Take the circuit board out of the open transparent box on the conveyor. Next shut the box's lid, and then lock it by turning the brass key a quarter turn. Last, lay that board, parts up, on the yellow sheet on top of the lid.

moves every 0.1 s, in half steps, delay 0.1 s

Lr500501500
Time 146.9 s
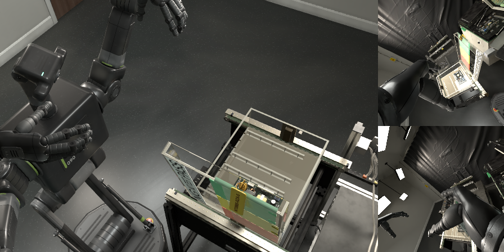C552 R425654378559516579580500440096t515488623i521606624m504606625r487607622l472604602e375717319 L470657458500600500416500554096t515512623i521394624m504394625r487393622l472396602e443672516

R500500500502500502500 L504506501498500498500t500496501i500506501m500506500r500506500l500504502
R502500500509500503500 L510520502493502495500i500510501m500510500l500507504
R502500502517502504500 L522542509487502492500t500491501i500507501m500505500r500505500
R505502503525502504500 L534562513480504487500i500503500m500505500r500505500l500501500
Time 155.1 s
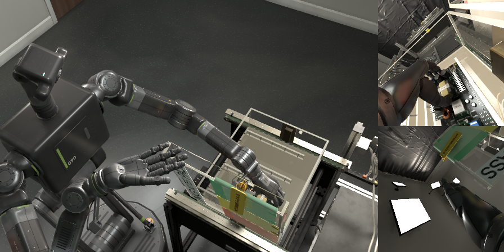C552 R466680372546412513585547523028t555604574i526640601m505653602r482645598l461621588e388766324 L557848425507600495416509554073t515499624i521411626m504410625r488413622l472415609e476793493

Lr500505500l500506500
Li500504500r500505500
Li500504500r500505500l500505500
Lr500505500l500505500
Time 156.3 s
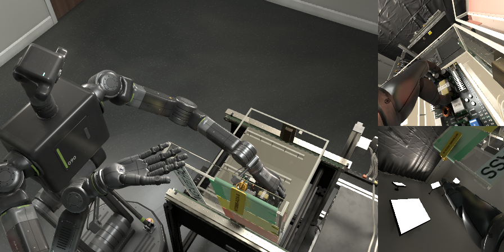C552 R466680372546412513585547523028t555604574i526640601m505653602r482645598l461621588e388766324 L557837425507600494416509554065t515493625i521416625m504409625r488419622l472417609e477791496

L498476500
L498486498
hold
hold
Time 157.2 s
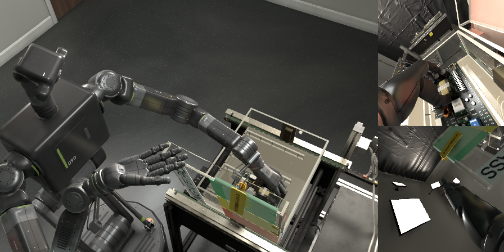C552 R466680372546412513585547523028t555604574i526641601m505653602r482645598l460621587e388766324 L557830425507600494416509554065t515493625i521417625m504409625r488419622l472417609e479788497

L492400499498504500500
L485390496496508499500e518464515
L479386493492514499500e517464520
Rl500502498 L472386490488520498500e513468522
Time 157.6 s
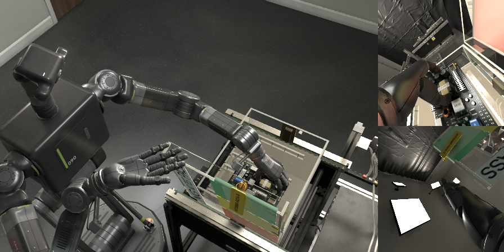C552 R466680372546412513585547523028t555604574i526641601m505653602r482645598l460621587e388766324 L556811424508599492418511556065t515493625i521417625m504409625r488419622l472417609e482782501

L466388487484526498500
Rl500500499 L461386486482528499500
Rl500501499 L461386486480530499500
Rl500500499 L461388486479530497500
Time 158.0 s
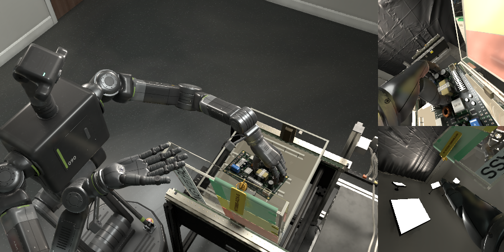C552 R466680372546412513585547523028t555604574i526641601m505653602r482645598l461622586e388766324 L550789421507598480429519568065t515493625i521417625m504409625r488419622l472417609e484777504

L462388488481530497500
L462384488481528497500
L461386486482528499500
L461388484480528499500
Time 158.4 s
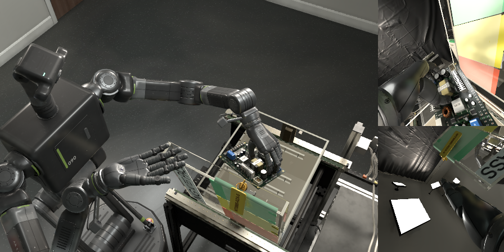C552 R466680372546412513585547523028t555604574i526641601m505653602r482645598l460623585e388766324 L542767418504594466445531577065t515493625i521417625m504409625r488419622l472417609e487771503

L463390485480530499500
L463390485481530497500
L463388485481528497500
L461388484482528499500
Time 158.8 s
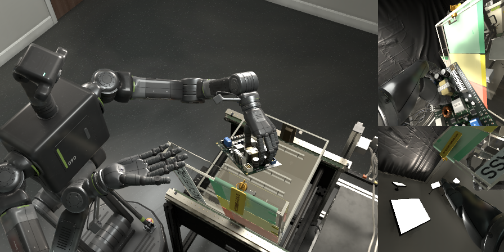C552 R466680372546412513585547523028t555604574i526641600m505653602r482645598l460623585e388767324 L535745415497588453462542582065t515493625i521417625m504409625r488419622l472417609e490764498

L459388482484526500500
L456392478488522502500
L453396473497514505500
L448400465503506510500
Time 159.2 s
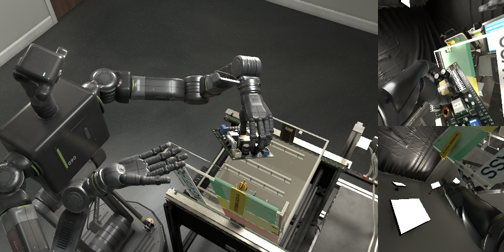C552 R466680372546412513585547523028t555604574i526641600m505653602r482645598l460623585e389767324 L527723411489583446475551583065t515493625i521417625m504409625r488419622l472417609e493753489

L443402456512498514500
L438406451517494518500
L436406449521492519500
L436408449521492519500
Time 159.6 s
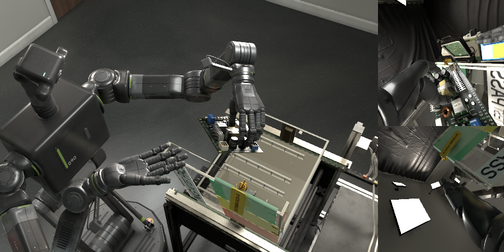C552 R466680372546412513585547523028t555604574i526641600m505653602r482645598l460623585e389767324 L516705402480586453470541586065t515493625i521417625m504409625r488419622l472417609e493735478

L436414449520490515500
L431422448522490509500
L425436443522488501500
L416448436525486492500e450414447
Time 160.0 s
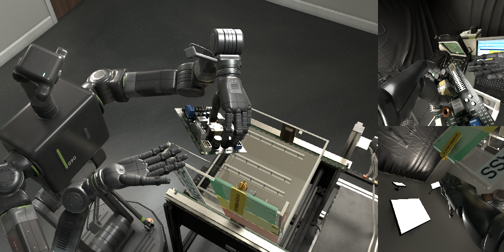C552 R465680372546412513585547523028t555604574i526641600m505653602r482645598l460623585e389767324 L504689392474590465461524589065t515493625i521417625m504409625r488419622l472417609e486715466

L406462429526484484500e445414458
L402472430525484478500e438412463
L404480429525484476500e426422450
L411482434525484478500e416434438
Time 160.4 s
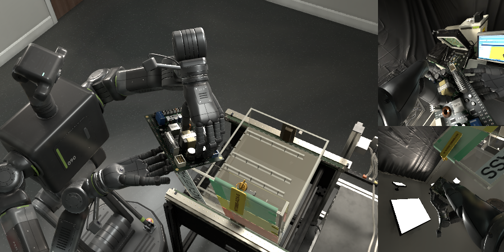C552 R465680371546412513585547523028t555604574i526641600m505653602r482645598l460623585e388767324 L486683378488597479454513588065t515493625i521417625m504409625r488419622l472417609e473698457

L425494445521488481500e426454440
Ri501503497 L443506460516490485500
L470520478509494491500
R503498506500500500500 L487524494
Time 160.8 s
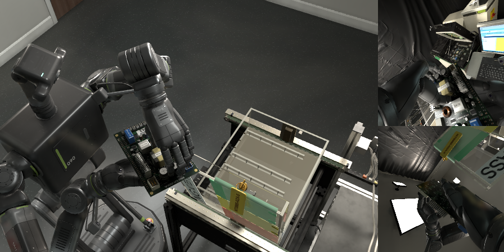C552 R465680371546412512585547523029t555604574i527642599m505653602r482645598l460623585e388767324 L473683367501600493448507585065t515493625i521417625m504409625r488419622l472417609e463692447

L499526504
L501520506e516508510
L499512504e508500511
Rt499500500 L494504503e501494508
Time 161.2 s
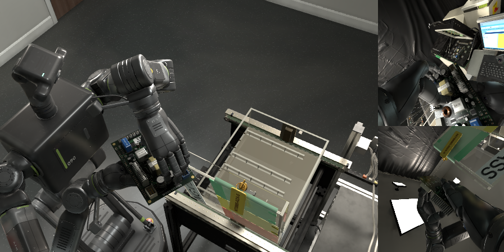C552 R466680371546412512585547523030t555604574i527644597m505653602r482645598l460623585e389767324 L473688367502600493447507585065t515493625i521417625m504409625r488419622l472417609e466695449

Ri499498502
Rt499501500i499498502
Rt502500500i500498501 Lt500470496m501514499
Rt501500500i500500499
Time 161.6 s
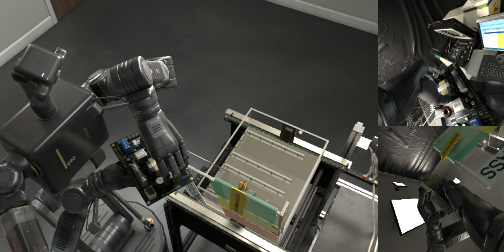C552 R465680371546412512585547523029t555604574i526643597m505653602r482645598l460623585e388767324 L472688367502600493448507585065t515493625i520417625m504409625r488419622l472417609e466694450

Rt500500501
Rt501499501i500499501 L499500504t500485499i500509500m500507500
Rt500499501i500500501 Lt501500500i499500500m499500500
Rt499500501 Lt501501500i500499500m500499500r500499500l500499500
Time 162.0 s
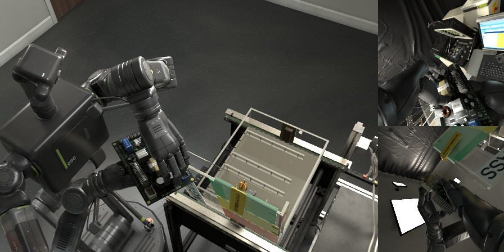C552 R465680371546412512585547523030t556604574i527644596m505653602r482645598l460623585e388767324 L472689367502600493448507585066t514493625i521417625m504409625r488419622l472417609e466694450

Rt500500501i500499502 Lt501501500i500498500m500499500r500498500l500498500
Lt500501500i500498500m500498500r500497500l500497500
Ri500498502 Lt500502500i500497500m500497500r500496500
Lt500508500i500489500m500492500r500489500l500492499
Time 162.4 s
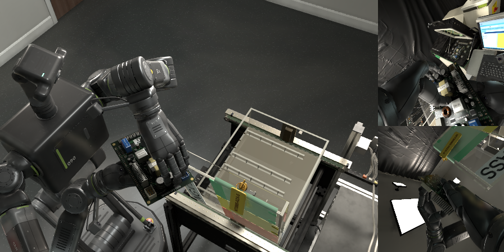C552 R465680371546412512585547523030t555604575i527644596m505653602r482645598l460623585e388767324 L472689367502600493448507585071t515496624i520413625m503406625r488417622l472415609e466694450

Lt500507500i501488500m500495500r500486500l500491498
Li501491500m500498500r500485500
Ri500499501l500499501 Lt500501500i500499500m501502500r500490499l500495498
Rt500501499 Li499500500m501500500r500498500
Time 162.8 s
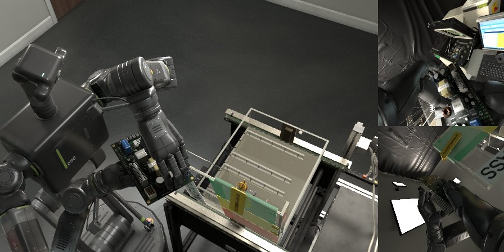C552 R465680371546412512585547523030t556603575i527643597m505653602r482645598l460623584e389767324 L472689367502600493448507585087t515503624i521402625m503401625r488402622l472406607e466694450

Ri500500499 Lt500494501i500503501m500501500r500502500
Ri500501499l500499502 L499492504t500489501i500505501m500502500r500504500
Rt501500500 L499484504t500487501i500506501m500503500
L499468504t500504499i500499499m500501500r500501500
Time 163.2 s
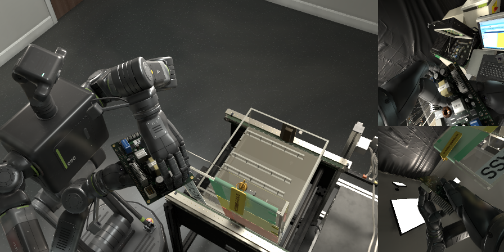C552 R465680371546412512585547523029t556604574i527644596m505653602r482645598l460623585e389767324 L472688367502600493448507585077t515496625i521406626m504403625r488403621l472403606e465694449

Rl499500500 L499454504t500508499i500497499
L492446513500504498500t500511499e458460500
Rt499500500 L484448527499508494500t500504500e472462518
Rl500500499 L471458549497514490500t500501500
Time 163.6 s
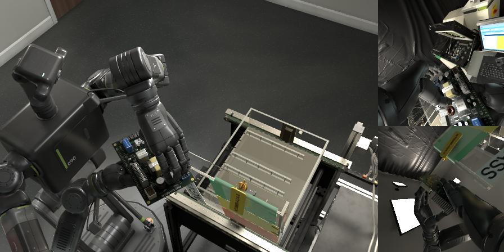C552 R465680371546412512585547523030t557604574i527644596m505653602r482645598l460623585e389767324 L472680368502600493449507586084t515503625i521404626m504404625r488403621l472403606e459687449

R499496506t499500500 L458476573494522487500
Rt499500501l500500501 L451492590492528485500e558506590
Rt498500501 L444502601492532485500e556508601
L439506606493534483500
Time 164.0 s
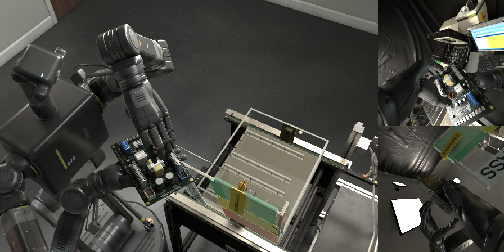C552 R465680371546412513585547523030t555604574i527644596m505653602r482645598l460624584e389767324 L464676381511599488464515592084t515503625i521404626m504403625r488403621l472403606e468687466

L435508605493534483500
Rt499501500l500499501 L435508605493534483500
Rt501500500l500498502 L437508603493534483500
Rt500501499 L439508602495534482500
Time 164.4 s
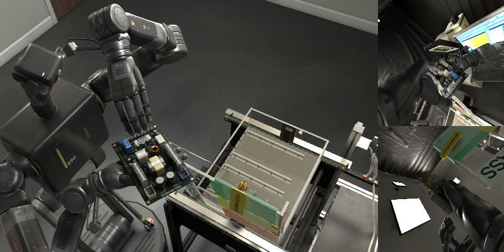C552 R465680371546412513585547523029t554604575i527644596m505653602r482645598l460623585e388767324 L452678402519596479488523597084t515503625i521404626m504404625r488403621l472403606e475691481

Rt501500499l500499500 L439508604495534482500e517518562
Rl500500499 L448514599495534481500e517522560
Rt501499500 L465526588495534481500e522534555
Rl501499501 L492544568499532480500e529552546
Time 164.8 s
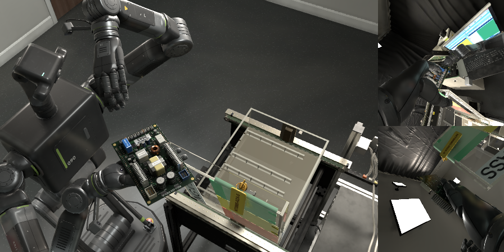C552 R465680372546412513585547523029t555605574i527644596m505653602r482645598l460622585e388767324 L441680421527592470514527595084t515503625i521404626m504404625r488403621l472403606e479696493

Rl500499501 L522562551503532479500
Rt502499500 L546578536505532479500
Rt503499500 L558586526505530477500
Rt503499500l500500501 L564590523505530477500
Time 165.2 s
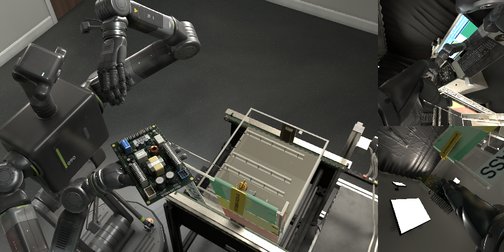C552 R465680372546412513585547523030t556604574i527644596m505653602r482645598l460622585e388767324 L446693430533587464538522590084t515503625i521404626m504404625r488403621l472403606e486713501

Rt503499500 L564590523504528475500
L557586518506528475500
Rt500500501l499500500 L550582507508524474500
L534574487510520472500
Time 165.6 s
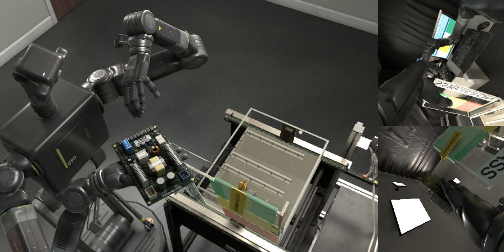C552 R466680372546412513585547523031t558603574i527644596m505653602r482645598l460623585e388767324 L460711434540582460558511581084t515503625i521404626m504404625r488403621l472403606e490732510

L519568463514512470500
Rt497501500 L503560441515506465500
Rl501499501 L491554427517502465500
Rt497501499 L486548423515500465500
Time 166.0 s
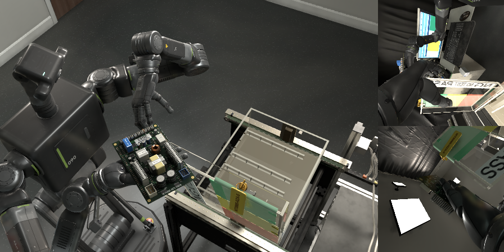C552 R466680372546412513585547523030t557603575i527644596m505653602r482645598l459623584e389767324 L464725426554576464564491576084t515503625i521404626m504404625r488403621l472403606e492734502

L485544427513500468500
Rt498501500 L487534441510500474500
L490524459509500480500
L492514477504500489500
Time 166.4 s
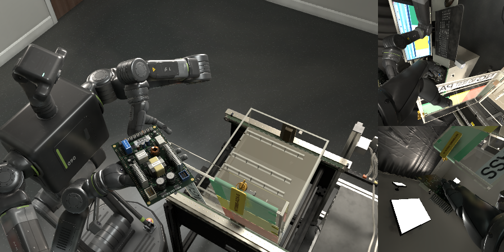C552 R465680371546412512585547523029t554604574i527644596m505653602r482645598l460623585e389767324 L463733413568567471561471574084t515503625i521404626m504403625r488403621l472403606e493730488

Rt501500500l500499501 L495504493501500496500
L498500500
hold
Rt501499500l501499501
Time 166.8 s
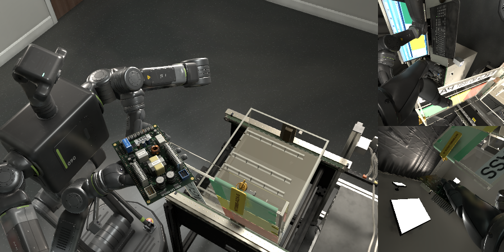C552 R465680372546412512585547523029t555604574i527644596m505653602r482645598l460623585e389767324 L463734411570565472560468573084t515503625i521404626m504403625r488403621l472403606e493730486

Rt501499500
Rl501499502
Rt500501500l500500501
Rt502500500
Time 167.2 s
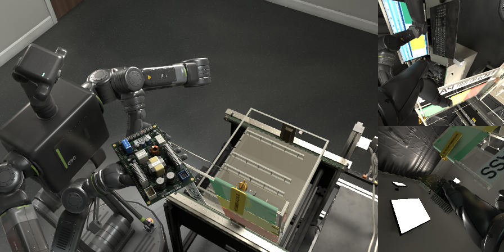C552 R465680371546412512585547523030t556604574i527644596m505653602r482645598l461623586e389767324 L463734411570565472560468574084t515503625i521404626m504403625r488403621l472403606e493730486

Rt499500500l499500500
Rt500499500
Rt499500500 L500498498
Rt499500500 L511496492497502505500
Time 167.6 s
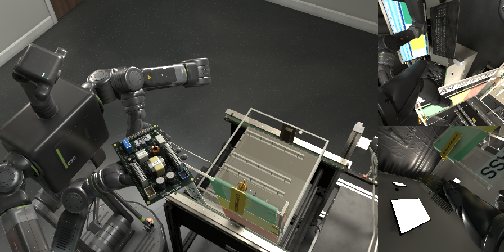C552 R465680372546412513585547523030t555604574i527644596m505653602r482645598l460623585e389767324 L463734411570565472560468574084t515503625i521404626m504403625r488403621l472403606e493730486

Rt503499500 L524496482494506511500
Rt502499500l499500500 L542496471492508517500
L553496466492508517500
L558494469492504513500
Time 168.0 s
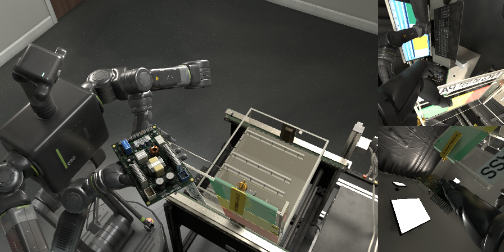C552 R465680372546412512585547523030t557603574i527644596m505653602r482645598l460624585e389767324 L469734406563570467565476572084t515503625i521404626m504403625r488403621l472403606e493736488

Rt502499500l500498502 L554492484489500508500
Rl500499501 L550486513483498509500
Rt501500500 L553480543475496512500e494534580
Rt499500500 L567478569468494519500
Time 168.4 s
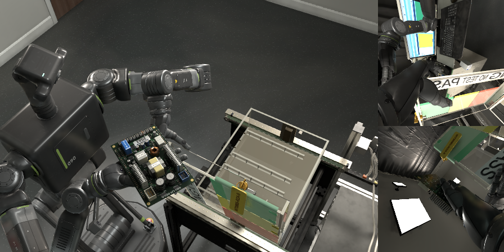C552 R464680371545412512585547523031t558602574i527644596m505653602r482645598l460623585e388767324 L478732404558570459568486572084t515503625i521404626m504403625r488403621l475401605e493742496

Rt498501500l500499500 L575480584467492523500l497502501
L579486593467490525500l496503502
Rt498501500l500499501 L577494596469490525500l495503502
Rt498501500 L577504596471488525500
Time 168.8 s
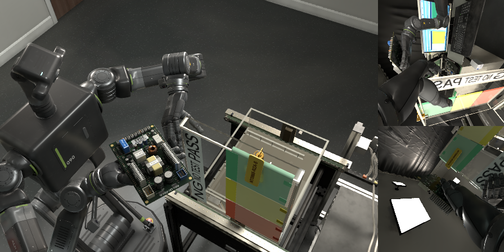C552 R465679372545412513585547523030t557603574i527644596m505653602r482645598l460623585e389767324 L489729421552565445566511575084t515503625i521404626m504403625r488403621l474403606e485752521

Rt497501500l500500501 L570512589473488522500l496501501e422520625
Rt495502500l501499501 L555514571480488517500l497501500e427494604
Rt498501500 L534510553486490512500l499500500e437480580
Rt498500500 L523508543489492508500l501499499e446474561
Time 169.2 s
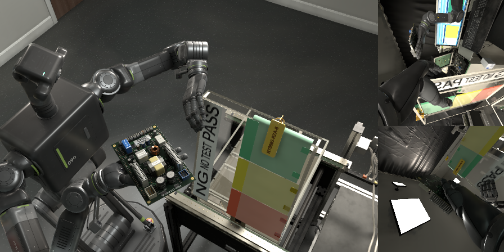C552 R466680372546412513585548523029t553605574i527644596m505653602r482645598l460623585e388767324 L502731437549560437558531576085t515504624i521404626m504403625r488403621l470405607e471753542

Rt498500500l500499501 L518508540489494508500t500498500l502498499e446470557
Rl500498502 L517506534491494505500e452474546
Rt501500501 L514508528492492503500t500498500l501499500
R498496498t503499501l500498502 L513508522494492503500
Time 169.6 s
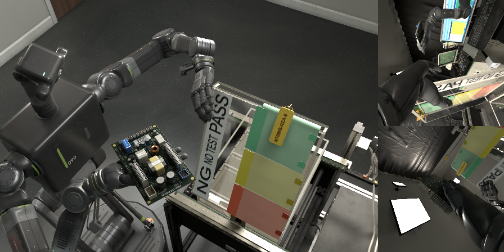C552 R465680372546412513585547523029t551605574i527644596m505653602r482645598l460622585e388767324 L506732444549558435553539575085t515504624i521404626m504403625r488403621l471403606e463749550

Rt500500501l500498502 L513510522494492503500
Rt497501500l501498502 L513508522494492503500t501497501
Rt498500500 L511510523494492503500e498562486
L511510521494492503500
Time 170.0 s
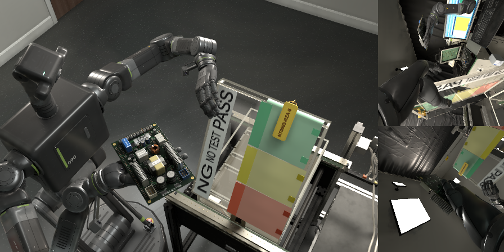C552 R466680372546412513585547523028t551605575i527644596m505653602r482645598l460621587e388767324 L511735450552555435548544576085t514504624i521404626m504403625r488403621l472403606e461761550

L519518534491488505500
Rt500501500l500500501 L537532555485482508500t501497500
Rt501500500 L549550571481474511500t501497500
Rt500501499 L554562577482472515500e451588485
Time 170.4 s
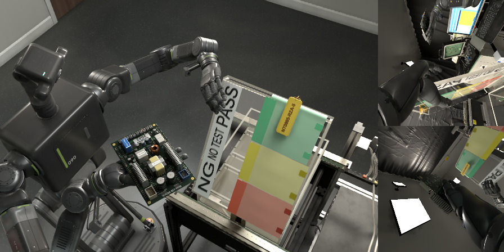C552 R465680372546412513585547523028t551605575i527644596m505653602r482645598l461621587e388767324 L517739459556552435539552576084t515503624i521404626m504403625r488403621l472403606e457777546

Rt500500499l500501499 L551566573484474517500e452570489
Rt499500499 L551570567486476516500t502496501e456558488
Rt499500500l500502498 L545572560487476518500t502495501
Rt498501500 L543576556487478518500
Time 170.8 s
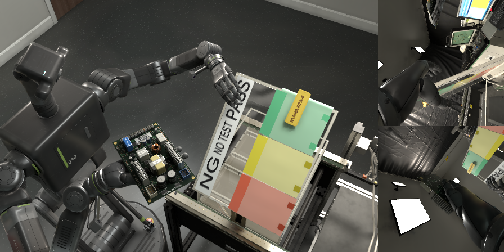C552 R466680372546412513585547523028t550605574i527644596m505653602r482645598l461623586e388767323 L528753474561551439520564574086t514505624i521404626m504403625r488403621l472403606e448789544

Rl499501499 L542582552489480520500t502493502
Rl499499501 L539588547491484522500
L537592541491486524500t503492502
Rt501499501l500498502 L534594535491488524500t503490502e484522486
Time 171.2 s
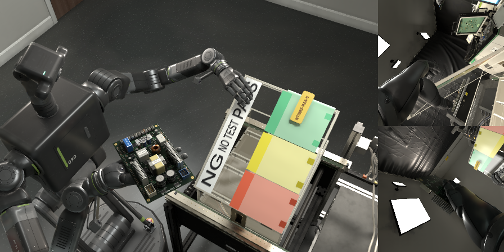C552 R465680372546412513585547523027t549606574i527644596m505653602r482645597l460624584e388767323 L537771486561554442501572570088t514507624i521404626m504403625r488403621l472403606e443797540

Rt502499501l500499500 L528590528489488522500t503489502e488520486
L523586521489490524500t503488502
Rt502499500 L517576516485492524500t502487502
Rt502499500 L512562512483496525500
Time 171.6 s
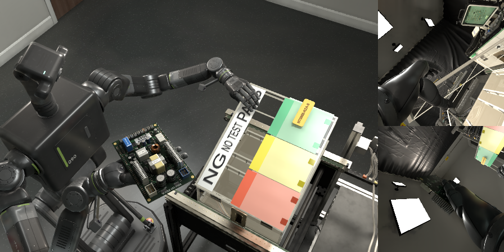C552 R465680372546412513585547523028t551605575i527644596m505653602r482645597l459623584e388767323 L543791494556559442485576563087t515506624i521404626m504403625r488403621l472403606e441800537

Rt503499500 L508554511481498523500t502487503
Rl501499501 L505548509481500521500t502487503
Rt501499500 L501540510485498518500t502486503
Rl501499502 L493528509488500516500t502486502
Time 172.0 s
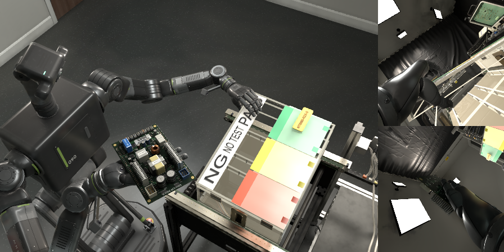C552 R466680372546412513585547523029t554604575i527644596m505653602r482645597l460623584e388767323 L545804498548559435473581552086t515505624i521404626m504403625r488403621l472403606e442803533

Rl501498503 L487512508493500509500
Rl500498503 L483500507
Rt501500500l500499502 L481492507t500486501
Rl499500501 L477490508t499486501
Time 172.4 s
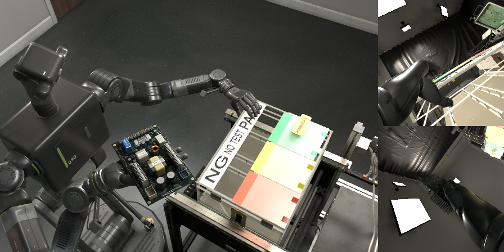C552 R466680372546412513585547523030t553604575i527644596m505653602r482645597l461622586e388767323 L543808500545558432468581548085t517504625i521404626m504403625r488403621l472403606e440804533

Rl499500500 L475492510t499485501e480496517
Rt499501499l499500500 L472494514e476496518
Rt498501499 L472504514t498492500
L476504514500500502500t499506499
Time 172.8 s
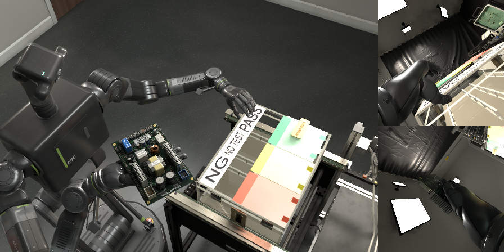C552 R465680372546412513585547523029t554604574i527644596m505653602r482645597l460622587e388767324 L538807503546558433468581549072t516491626i521404626m504403625r488403621l472403606e436804535

Rl499501499 L483502509t499511499
Rl499501499 Lt500512499
hold
Rl500501499
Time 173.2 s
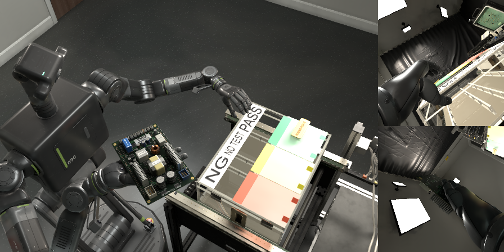C552 R465680372546412513585547523028t552605574i527644596m505653602r482645597l460623585e388767324 L535808505545558433468581549080t515499625i521404626m504403625r488403621l472403606e434805536

Rl500500499 Lt500501500
Rt500500501l500500499
hold
Rt499500501l499500498
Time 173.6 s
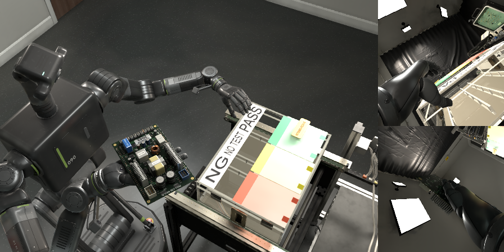C552 R465680372546412513585547523028t552605574i527644596m505653602r482645597l460623586e388767324 L535808505545558433467581549084t515502624i521404626m504403625r488403621l472403606e434805536

Rt499500500
Rt498500500
Rt498501500l500501497
Rt498501500l500502496
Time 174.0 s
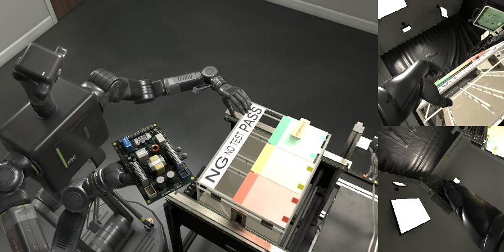C552 R465680372546412513585547523028t550605574i527644596m505653602r482645597l460622586e388767324 L535808505545559433467581549084t515502625i521404626m504403625r488403621l472403606e434805536

Rl500503495
Rt501500500l500503494
Rl500504493
Rt502499500l500503494
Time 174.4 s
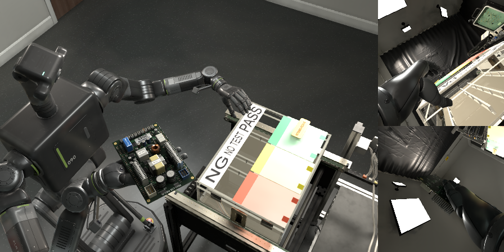C552 R465680372546412513585547523028t550606574i527644596m505653602r482645597l460623585e388767324 L535808505545559433467581549084t515502625i521404626m504403625r488403621l472403606e434805536

Rt501499500l500504493
Rt502499500l500503493
Rt502499500l499503494
Rt502499500l499500499
